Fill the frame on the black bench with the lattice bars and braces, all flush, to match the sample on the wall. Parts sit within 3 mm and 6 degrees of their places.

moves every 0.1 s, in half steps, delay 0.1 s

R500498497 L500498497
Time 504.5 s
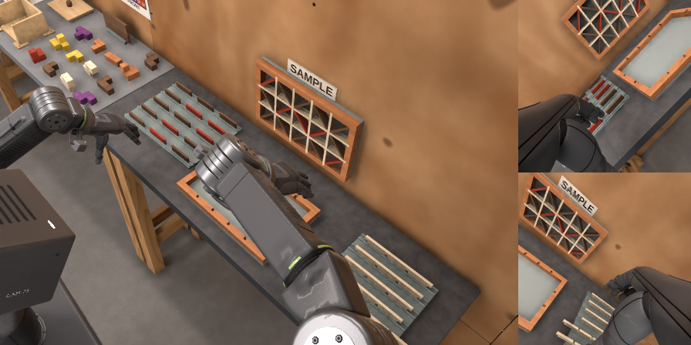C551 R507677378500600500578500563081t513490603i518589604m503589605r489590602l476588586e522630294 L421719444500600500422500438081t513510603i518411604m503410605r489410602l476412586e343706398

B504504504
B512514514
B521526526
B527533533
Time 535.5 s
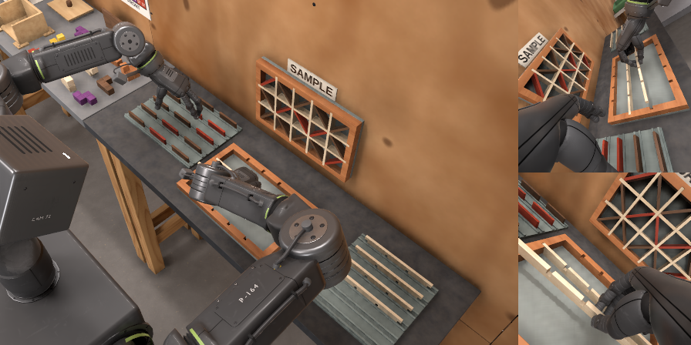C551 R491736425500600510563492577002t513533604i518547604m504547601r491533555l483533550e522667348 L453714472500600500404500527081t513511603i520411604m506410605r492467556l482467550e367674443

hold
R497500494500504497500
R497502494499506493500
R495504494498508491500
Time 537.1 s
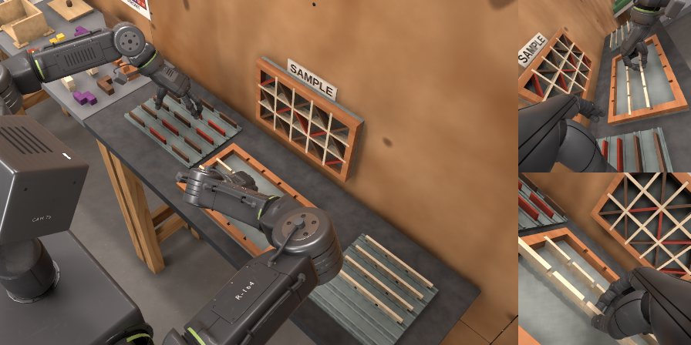C551 R490740425504599510567490574002t513533604i518547604m504547601r491533555l483533550e519670351 L453714472500600500404500527081t513511603i520411604m506410605r492467556l482467550e367674443

R502510496
R500508494
R499506493
R496502490
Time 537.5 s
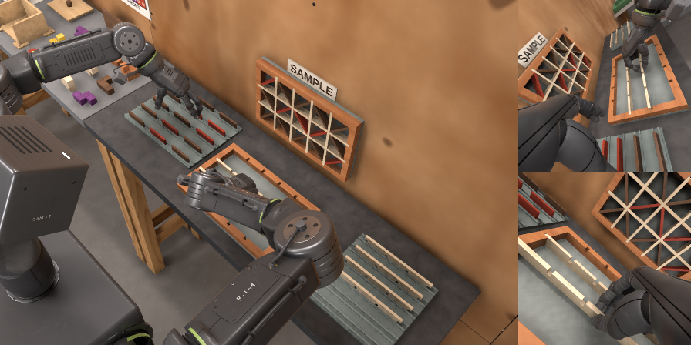C551 R490741425503599511567490574001t513533604i518547604m504546601r491533555l483533550e520671350 L453714472500600500404500527081t513511603i520411604m506410605r492467556l482467550e367674443

R495502488
R493502490
R495502491501500501500e499496501
R496502493498500504500
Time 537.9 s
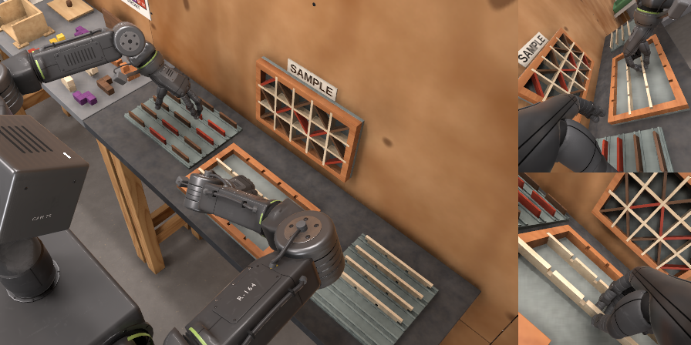C551 R489742425503599511567490574001t513534604i518548604m504547602r491533555l483533550e520671350 L453714472500600500404500527081t513511603i520411604m506410605r492467556l482467550e367674443

R497502494494498508500
R500504497488500513500
R503506500483500518500
R504508502483500518500
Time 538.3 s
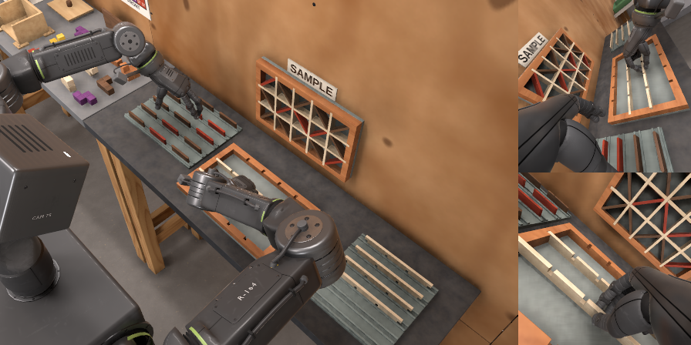C551 R489742424498600507567496574001t513535604i518549605m504549602r491533555l483533550e520671350 L453714472500600500404500527081t513511603i520411604m506410605r492467556l482467550e367674443

R504510502486500515500
R503506500491500511500
R501504499
hold
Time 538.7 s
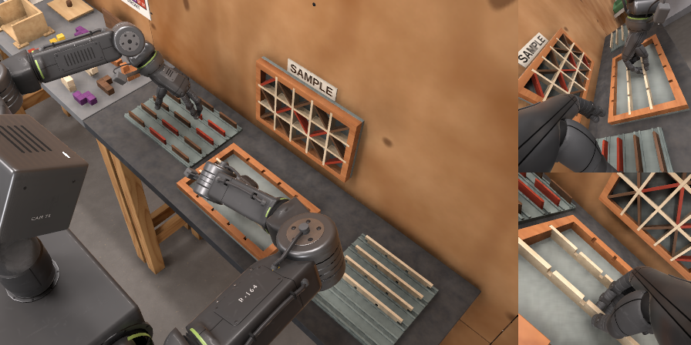C551 R489744425490600499567507574001t513534604i518548604m504547602r491533555l483533550e521672350 L453714472500600500404500527081t513511603i520411604m506410605r492467556l482467550e367674443

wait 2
Rt500506498i500497499m500498499
Rt500501500i500501500m500500501
R499498496t500499500m500501500
R500492494t500499500i500502500m500502500
R502476496t500498500i500502500m500502500
R506462492t500497500i500503500m500503500
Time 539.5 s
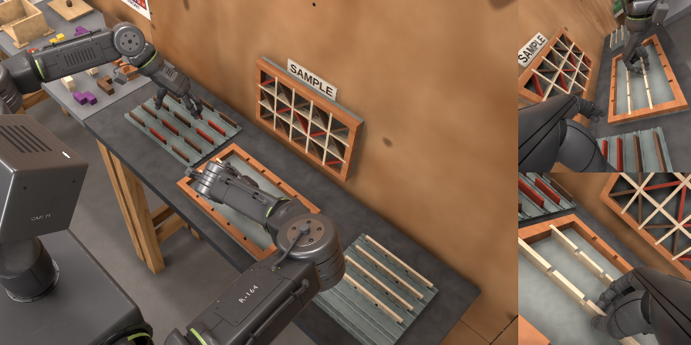C551 R489743425489599499567508574005t513532605i518550605m504549602r491533555l483533550e521672349 L453714472500600500404500527081t513511603i520411604m506410605r492467556l482467550e367674443

R530454473500500497500t500497500e523466472
R557458449t500494500m501503502e540460448
R583468431499502496500i501501501
R597478419499502496500m501501502
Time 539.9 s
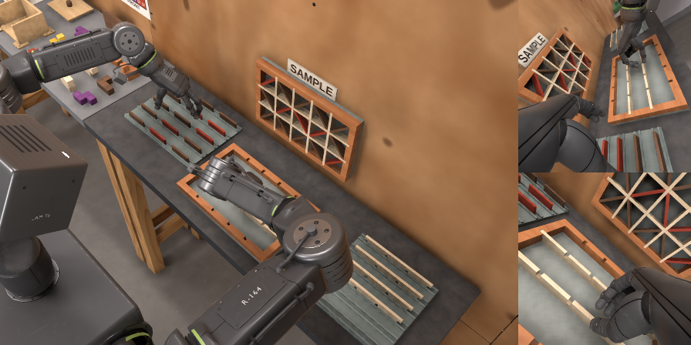C551 R493738422491600499567507574011t513529605i518553605m504552603r491533555l483533550e524667345 L453714472500600500404500527081t513511603i520411604m506410605r492467556l482467550e367674443

R602486414499502496500
R607492410499502496500i501500500m501500501e554486395
R607496407499502496500e549490389
R606498405500502494500e540490389
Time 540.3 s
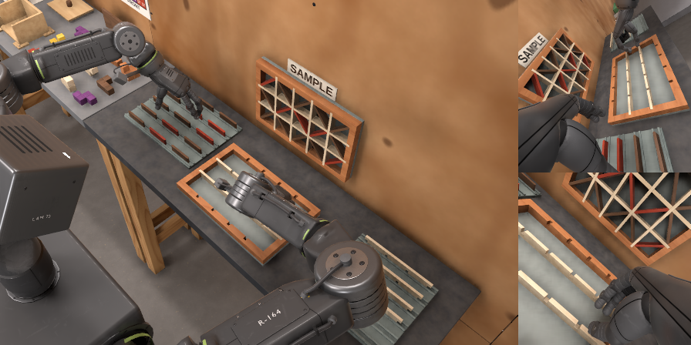C551 R512735407493600499568505573016t513525605i520553605m505553605r491533555l483533550e536663325 L453714472500600500404500527081t513511603i520411604m506410605r492467556l482467550e367674443

R602500404
R599502406500502494500m500501500
R597504408
R598504409499504496500e511504396
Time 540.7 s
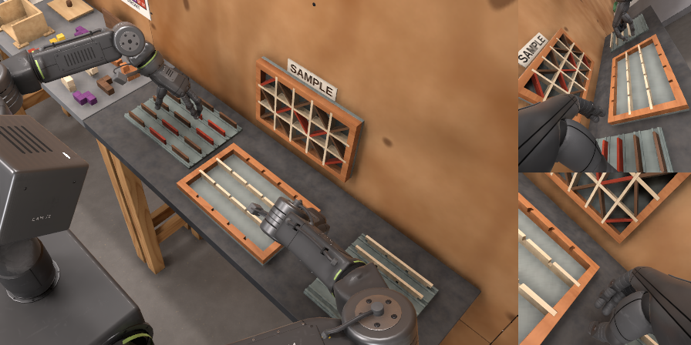C551 R528735392496600500569503573016t513525605i520553605m506554605r491533555l483533550e541663306 L453714472500600500404500527081t513511603i520411604m506410605r492467556l482467550e367674443

R600502411499504496500e506504396
R600500413e500504404
R595502417500502494500e495504410
R586510423500502494500
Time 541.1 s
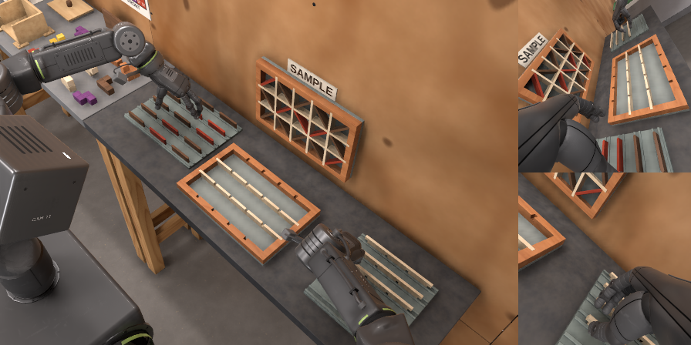C551 R545735378498600500570502571016t513525605i520553605m506554605r491533555l483533550e542664289 L453714472500600500404500527081t513511603i520411604m506410605r492467556l482467550e367674443

R569518436
R548526452
R526522472
hold
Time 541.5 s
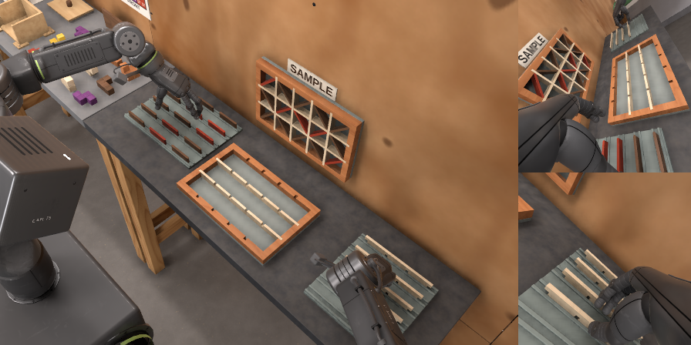C551 R556738369500600500570500571016t513525605i520553605m506554605r491533555l483533550e541666281 L453714472500600500404500527081t513511603i520411604m506410605r492467556l482467550e367674444

R503504495
R500500497
hold
hold
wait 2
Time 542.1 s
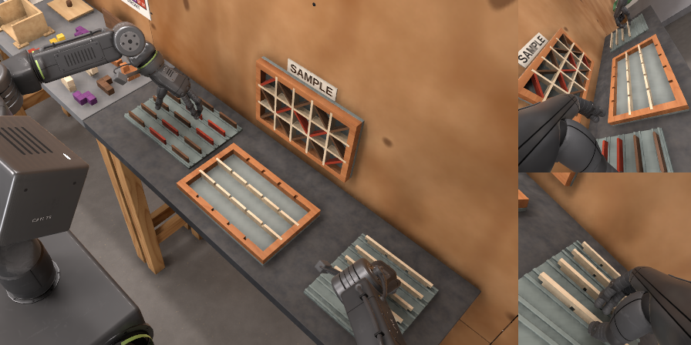C551 R557739368500600500570500571016t513525605i520553605m506554605r491533555l483533550e541667280 L453714472500600500404500527081t513511603i520411604m506410605r492467556l482467550e367674444

R497498500
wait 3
R499508499
R497516497
R497522497
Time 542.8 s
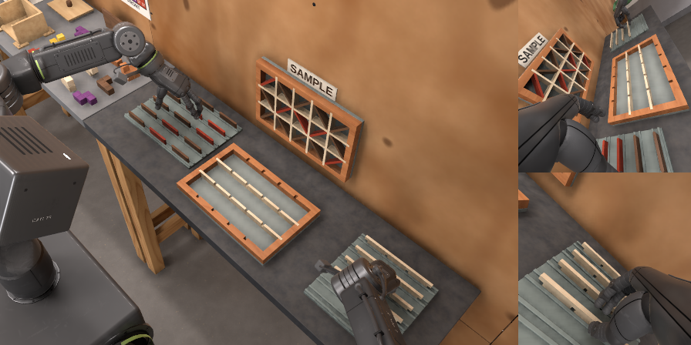C551 R557740368500600500571500571016t513525605i520553605m506554605r491533555l483533550e541667281 L453714472500600500404500527081t513511603i520411604m506410605r492467556l482467550e367674444

R497522497
hold
hold
hold
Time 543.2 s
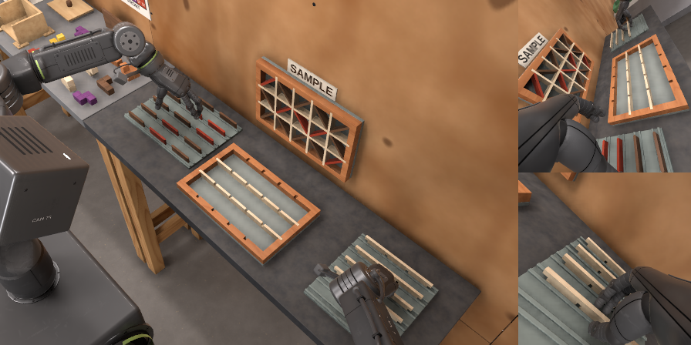C551 R557743368500600500571500571016t513525605i520553605m506554605r491533555l483533550e541668281 L453714472500600500404500527081t513511603i520411604m506410605r492467556l482467550e367674444

R499500499
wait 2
Rt500508499i498494498m499495498
Rm499494498
Rt500508499i498495498m499494497
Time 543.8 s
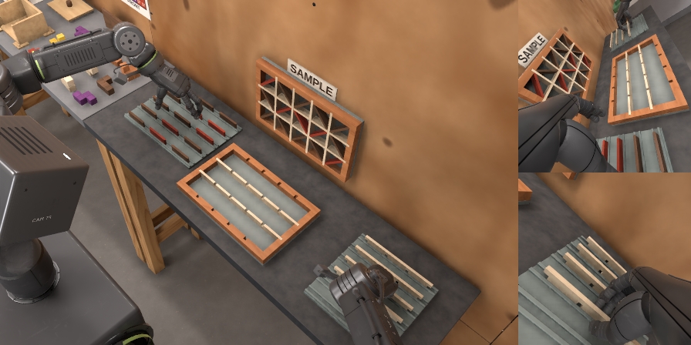C551 R557744368500600500571500571007t513530604i518549604m505551604r491533555l483533550e541669282 L453714472500600500404500527081t513511603i520411604m506410605r492467556l482467550e367674444

Rt501508499i499496499m499495498
Rt501508498m499495498
Rt501510497i500496499
Rt501512496i500495499m500495498
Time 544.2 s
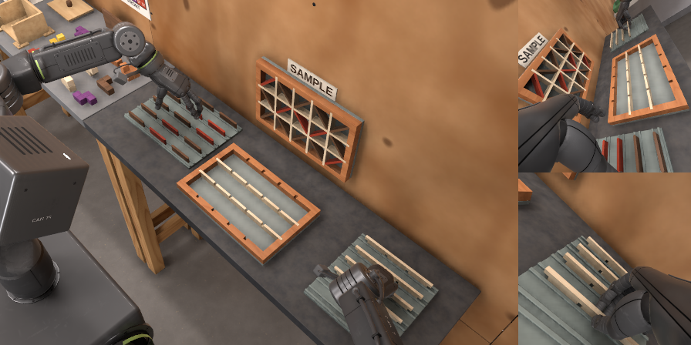C551 R557743368500600500570500571002t513533604i518548604m504548603r491533555l483533550e541669282 L453714472500600500404500527081t513511603i520411604m506410605r492467556l482467550e367674444

Ri500495498m500495497
Ri500494498
hold
hold
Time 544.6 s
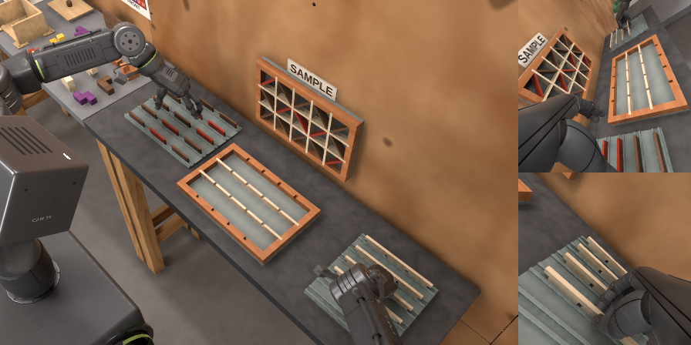C551 R557743368500600500570500571002t513533604i518548604m503548602r491533555l483533550e541669281 L453714472500600500404500527081t513511603i520411604m506410605r492467556l482467550e367674444

R496482498
R494464500
R482440510500492500500
R469430525500482500500e498466507
R449438548503468500500e500462524
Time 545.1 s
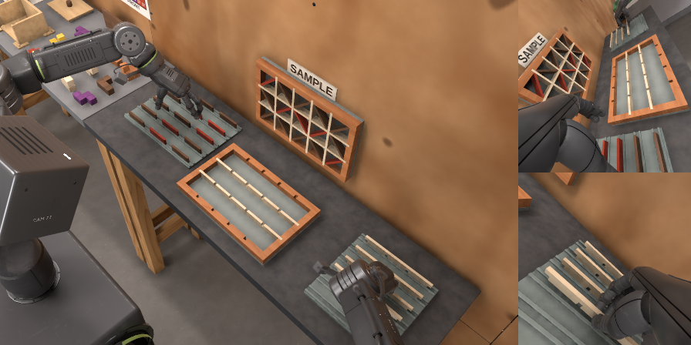C551 R555738369500600500569500572002t513533604i519548604m503547602r491533555l483533550e541666281 L453714472500600500404500527081t513511603i520411604m506410605r492467556l482467550e367674444

R435456566503460500500
R424476577504454502500
R418488579503452503500
R418496579503452503500
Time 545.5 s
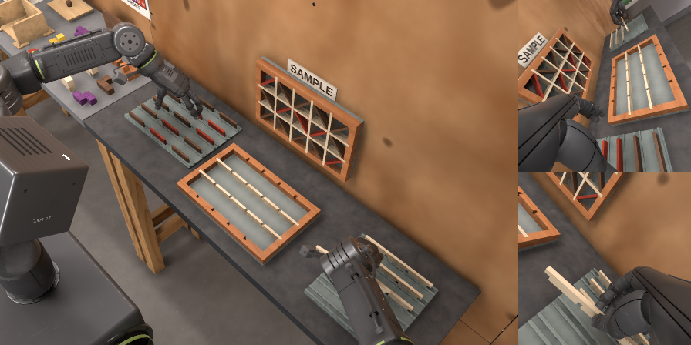C551 R547731377500600501555499584002t513533604i519548604m503547602r491533555l483533550e541662286 L453714472500600500404500527081t513511603i520411604m506410605r492467556l482467550e367674444

R419498578504452502500e501490579
R422500578504452502500
R421498576504450502500
R421498579504450502500
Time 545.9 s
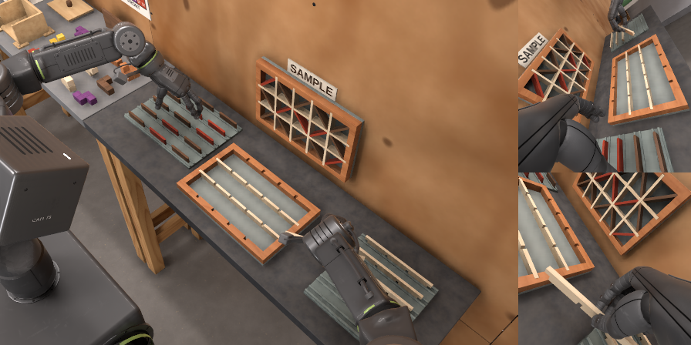C551 R532731392498600502527499596002t513533604i519548604m503547602r491533555l483533550e541660301 L453714472500600500404500527081t513511603i520411604m506410605r492467556l482467550e367674443

R419498581504450502500
R418498582504452502500e482500594
R417500585505452503500e478504595
R419498583505452503500
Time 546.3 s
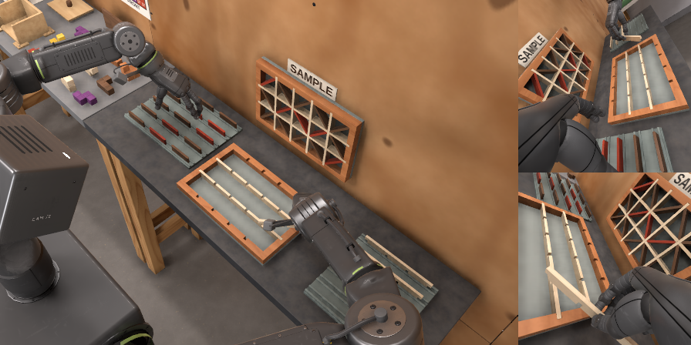C551 R519730405497600502500498600002t513533604i519548604m503547602r491533555l483533550e539659315 L453714472500600500404500527081t513511603i520411604m506410605r492467556l482467550e367674443

R422498581505450503500
R424498577504452502500
R422498575504450502500
R422500575504452502500
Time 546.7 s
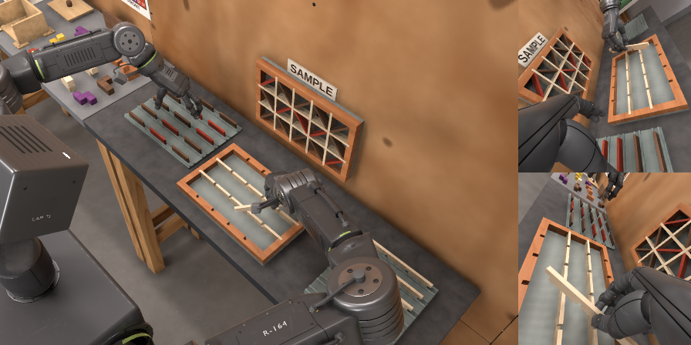C551 R508730417495600503476496597002t513533604i519548604m503547602r491533555l483533550e536662326 L453714472500600500404500527081t513511603i520411604m506410605r492467556l482467550e367674443

R419500578504452502500
R419500578503452503500e444560590
R421502576503452503500e433558593
R424506574505452503500e423556593
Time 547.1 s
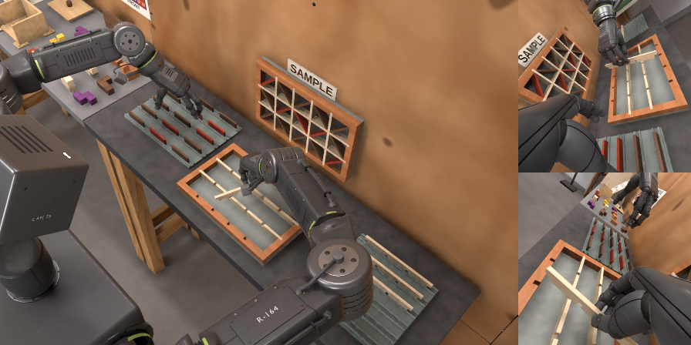C551 R493731432493600502447495585002t513533604i519548604m503547602r491533555l483533550e526674343 L453714472500600500404500527081t513511603i520411604m506410605r492467556l482467550e367674443

R428514570505456503500
R442524558504466502500
R458532540504476502500
R476526521503486500500
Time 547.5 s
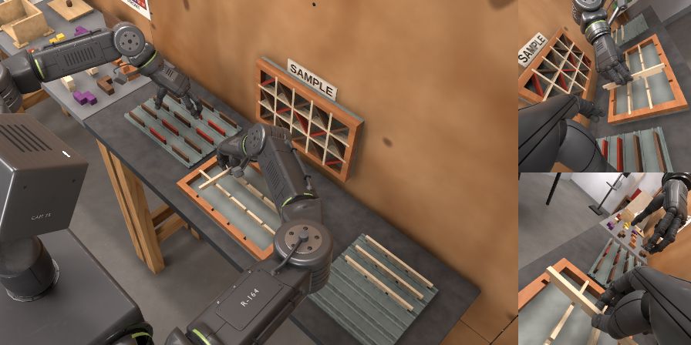C551 R482733443491600502429493570002t513533604i519548604m503547602r491533555l483533550e513682355 L453714472500600500404500527081t513511603i520411604m506410605r492467556l482467550e367674443

hold
hold
R499500496
hold
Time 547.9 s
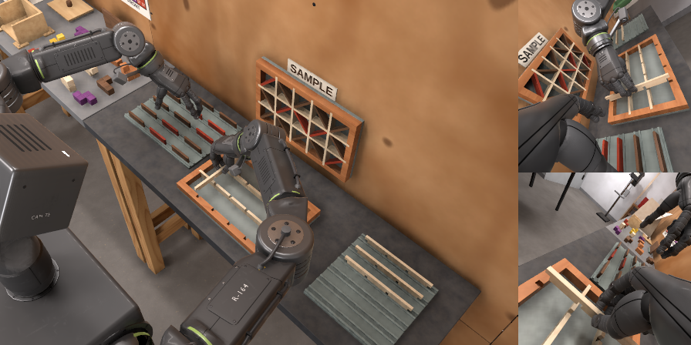C551 R480736445491600502426492567002t513533604i519548604m503547602r491533555l483533550e511684357 L453714472500600500404500527081t513511603i520411604m506410605r492467556l482467550e367674443

hold
R502500496507502499500
R503502495514502501500
R503504495517502501500
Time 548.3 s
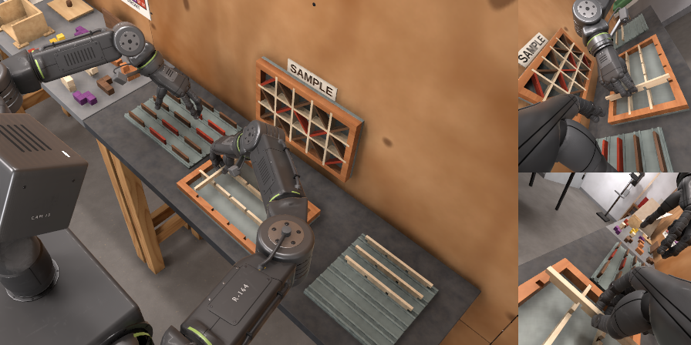C551 R480736445491600503426491567002t513533604i519548604m503547602r491533555l483533550e511684357 L453714472500600500404500527081t513511603i520411604m506410605r492467556l482467550e367674443

R502506493514502501500
R500508494
R499510496
R497508494
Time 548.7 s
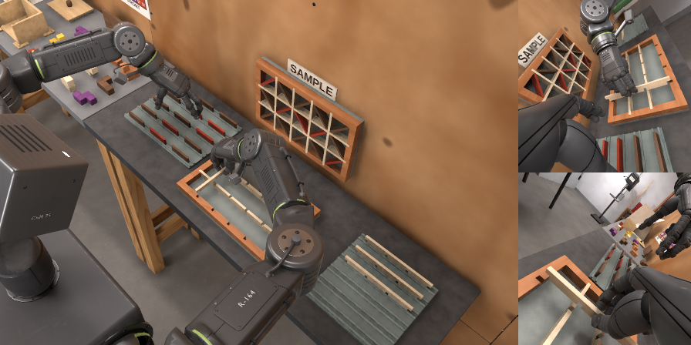C551 R480737445491599511427486567002t513533604i519548604m503547602r491533555l483533550e514686354 L453714472500600500404500527081t513511603i520411604m506410605r492467556l482467550e367674443

R496506493
R495502491499498501500
R495502491
R495502494497498505500
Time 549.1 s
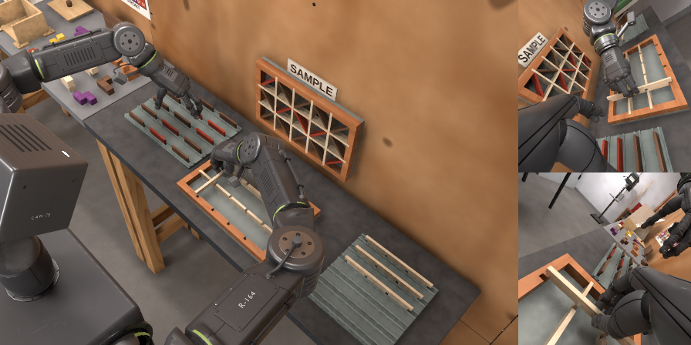C551 R480739444491599511427486567002t513533604i519548604m503547602r491533555l483533550e515687353 L453714472500600500404500527081t513511603i520411604m506410605r492467556l482467550e367674443

R497502497497500505500
R499502499495500507500
R501502499496500504500
R503502500
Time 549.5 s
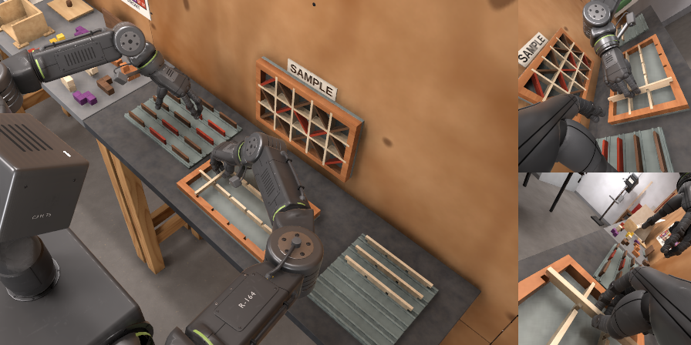C551 R480739444488599509427485567002t513533604i519548604m503547602r491533555l483533550e514688354 L453714472500600500404500527081t513511603i520411604m506410605r492467556l482467550e367674443

R506502500
R504504499
R502506496
R500508494
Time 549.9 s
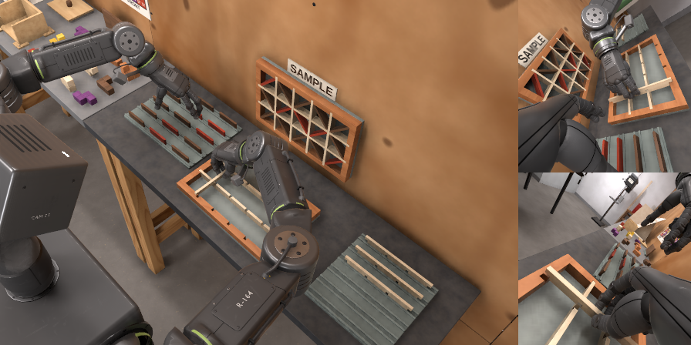C551 R480740445487599507427485567002t513533604i519548604m503547602r491533555l483533550e512689355 L453714472500600500404500527081t513511603i520411604m506410605r492467556l482467550e367674443

R502510496
R505506493
R506504492
R508502488
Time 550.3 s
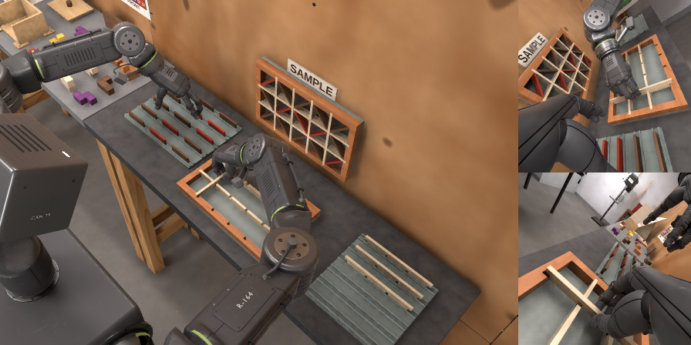C551 R480741445487599507427485567002t513533604i519548604m503547602r491533555l483533550e512690355 L453714472500600500404500527081t513511603i520411604m506410605r492467556l482467550e367674443

R508502488
R508502491497500497500
R505502493493500493500
R500502497487500488500m500495498
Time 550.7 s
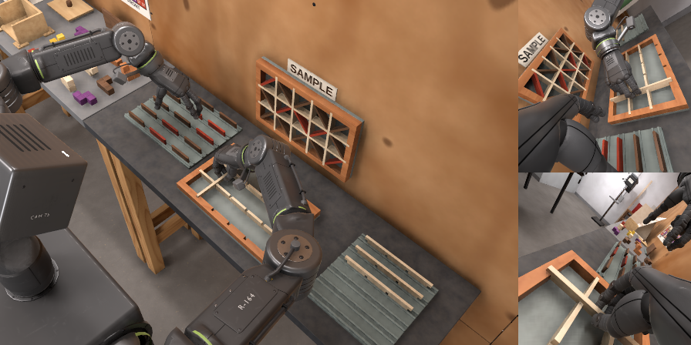C551 R481742444488599507427486567002t513535604i519550605m503549602r491533555l483533550e513689354 L452714472500600500404500527081t513511603i520411604m506410605r492467556l482467550e367674443

R496504501483500483500t501509497
R494508503481500482500i499492497
R494510503483500483500
R496508501
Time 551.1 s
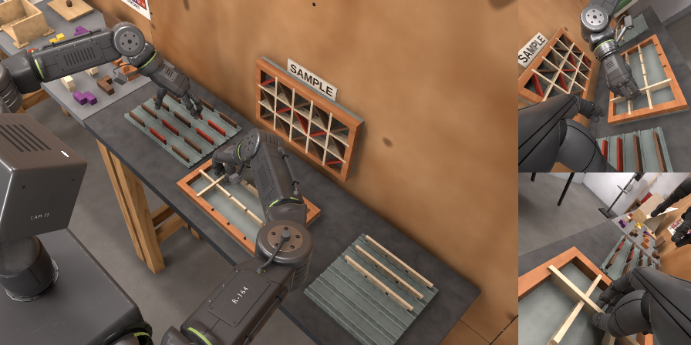C551 R481743444496600498426498567002t513535604i519549605m503549602r491533555l483533550e508687358 L453714472500600500404500527081t513511603i520411604m506410605r492467556l482467550e367674444

hold
hold
R499500496
hold
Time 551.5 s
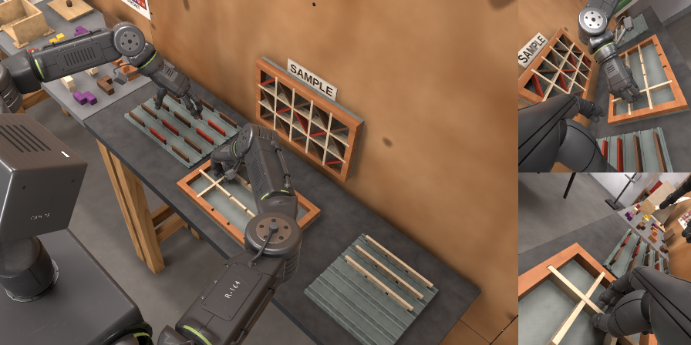C551 R481744444499600494426503567002t514534604i519549604m503548602r491533555l483533550e506686360 L453714472500600500404500527081t513511603i520411604m506410605r492467556l482467550e367674443

hold
hold
Rt500505498i500497499m500498499
R499498496t500501500i500500501m500499500
R500496497t500499500i500501500m500501500
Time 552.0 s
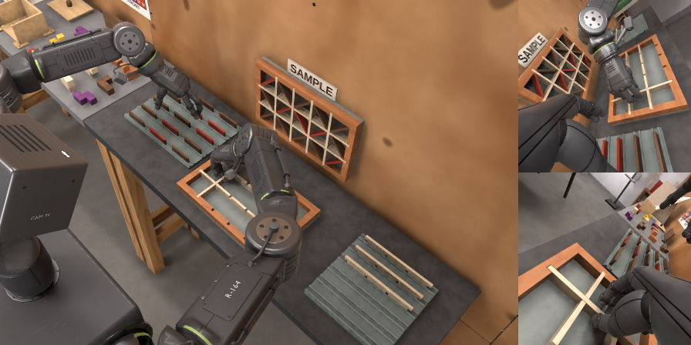C551 R480744444499600494426503567002t513534605i519549604m502548602r491533555l483533550e506686360 L453714472500600500404500527081t513511603i520411604m506410605r492467556l482467550e367674443

R500490497t500499500i500502500m500502500
R500474494500502500500t500498499i500502499m500503500
R506458489500504500500t500498500i500503500m500503500
R529450469501516499500t500497500
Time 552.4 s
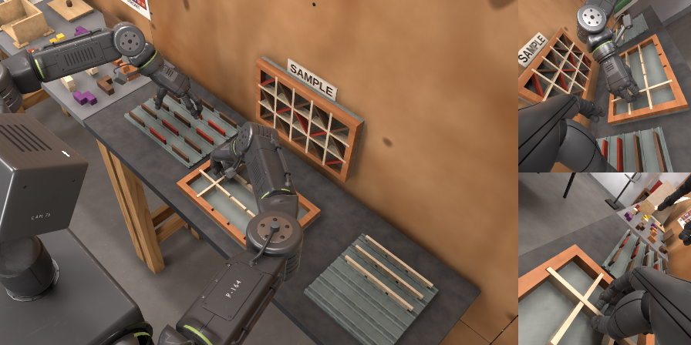C551 R481742444499600494427503568007t513532604i519551604m502550602r491533555l483533550e507685360 L453714472500600500404500527081t513511603i520411604m506410605r492467556l482467550e367674443

R557454449501530499500t500494500m501502501
R577468431501542499500i501501501m502502502
R586482423500548500500m502501502
R588490418500550500500t499498500e582458408
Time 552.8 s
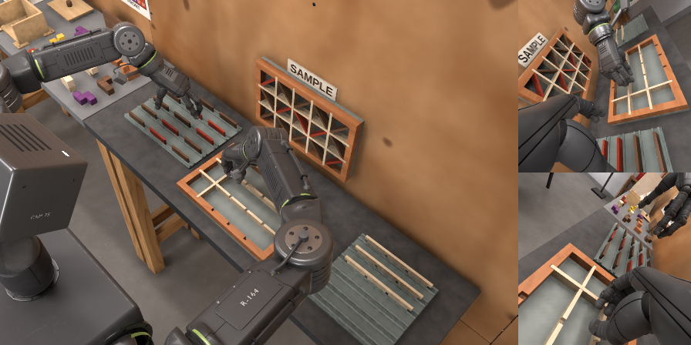C551 R489735437500600495439504579015t513526604i519553605m504553604r491533555l483533550e518679352 L453714472500600500404500527081t513511603i520411604m506410605r492467556l482467550e367674443

R588494418500550500500m501500501e569454409
R587496417500550500500
R587496417500550500500
R588498416500550500500
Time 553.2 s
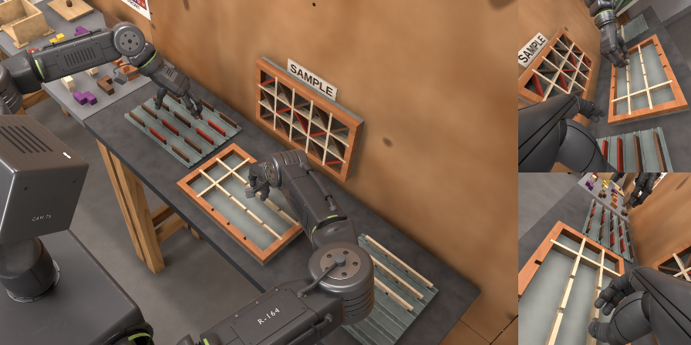C551 R506734423499600496467503594016t512525604i520553605m505554605r491533555l483533550e533670333 L453714472500600500404500527081t513511603i520411604m506410605r492467556l482467550e367674443

R587498417501550499500
R588498418500550497500
R587500420500550497500e524476419
R586500423499552499500e520484423
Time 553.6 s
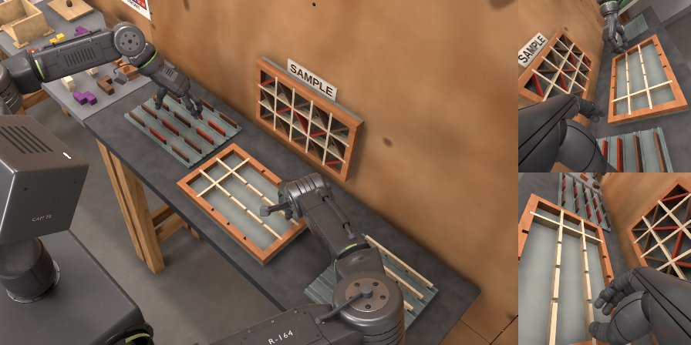C551 R518734411499600497491502600016t512525604i520553605m505554605r491533555l483533550e538667322 L453714472500600500404500527081t513511603i520411604m506410605r492467556l482467550e367674443

R588500424500552500500e515486427
R591500424500550500500
R591500421501550499500
R589498420500550497500
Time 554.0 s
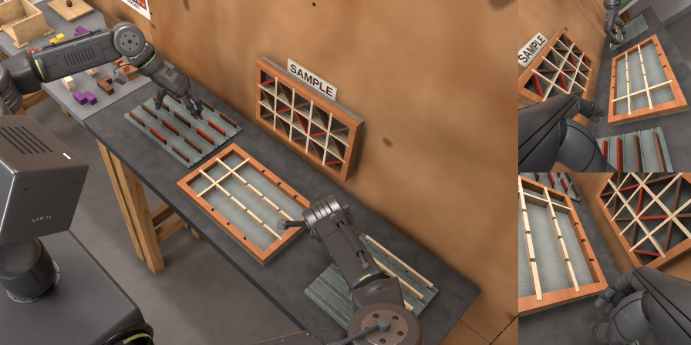C551 R533734400498600498520502598016t512525604i520553605m505554605r491533555l483533550e541665309 L453714472500600500404500527081t513511603i520411604m506410605r492467556l482467550e367674443

R588498418500550497500
R587498420500550497500
R587500420500550497500e499502436
R584504420500550497500
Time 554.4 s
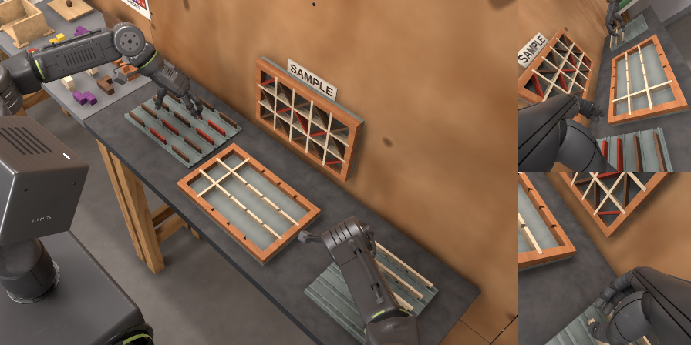C551 R548734387499600499546501589016t512525604i520553605m505554605r491533555l483533550e542666296 L453714472500600500404500527081t513511603i520411604m506410605r492467556l482467550e367674443

R578508425500546497500
R564518440501538499500
R548526457500528500500
R528524475500518500500
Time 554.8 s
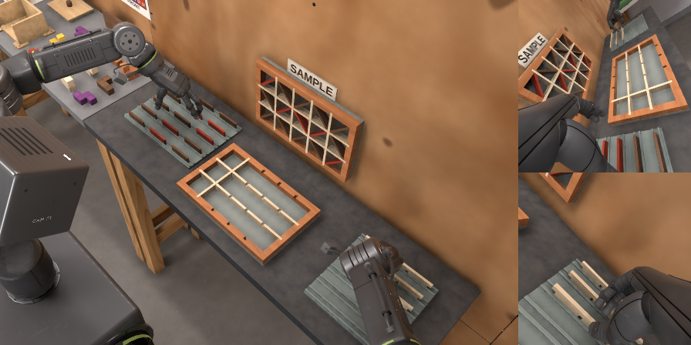C551 R561737375499600500568500573016t512525604i520553605m505554605r491533555l483533550e542668286 L453714472500600500404500527081t513511603i520411604m506410605r492467556l482467550e367674443

hold
hold
hold
hold
R500510500
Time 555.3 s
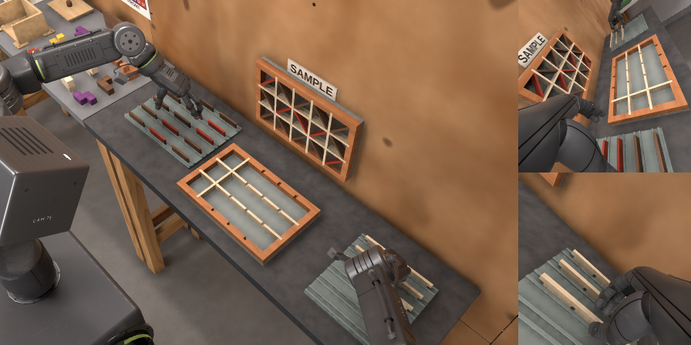C551 R563739374500600500571500571016t512525604i520553605m505554605r491533555l483533550e542669286 L453714472500600500404500527081t513511603i520411604m506410605r492467556l482467550e367674444

R500520500
R501528501500498497500
R501526499
R501520499
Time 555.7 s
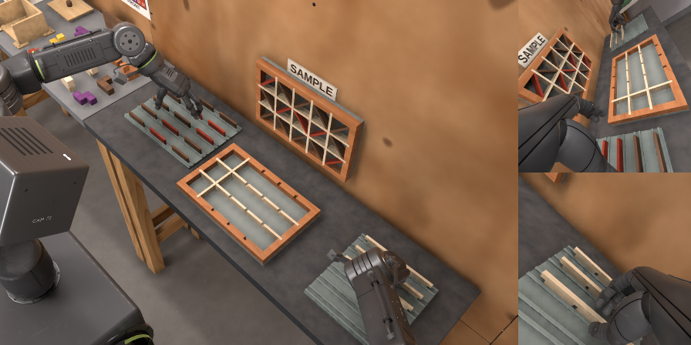C551 R563741374500600500571500571016t512525604i520553605m505554605r491533555l483533550e542670286 L453714472500600500404500527081t513511603i520411604m506410605r492467556l482467550e367674444

R500510497500500500500
R499502499
hold
hold
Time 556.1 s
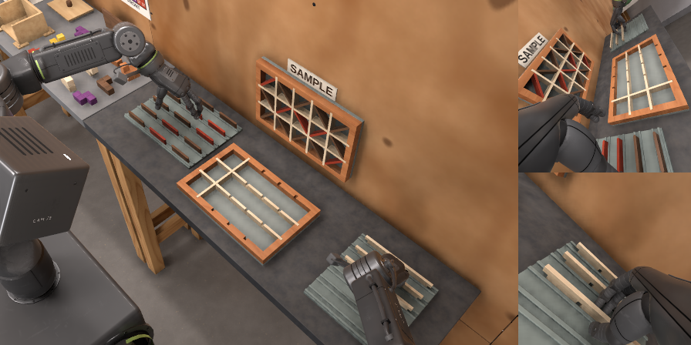C551 R563744374500600500570500571016t512525604i520553605m505554605r491533555l483533550e542671287 L453714472500600500404500527081t513511603i520411604m506410605r492467556l482467550e367674443

Rt500504500i498497500m499497500
Rt501507499i498494498m499494497
Rt501507499
Rt501508499i499494498m499494497
Rt501507499i500495498m499495498
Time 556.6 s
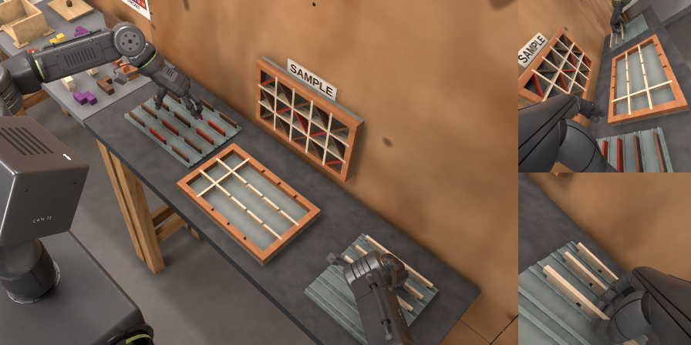C551 R563744374500600500570500571006t513530604i518548604m504548603r491533555l483533550e542671287 L453714472500600500404500527081t513511603i520411604m506410605r492467556l482467550e367674443

Rt500507499
Rt500509498i500494498m500495498
Rt500511497
Rm501495497
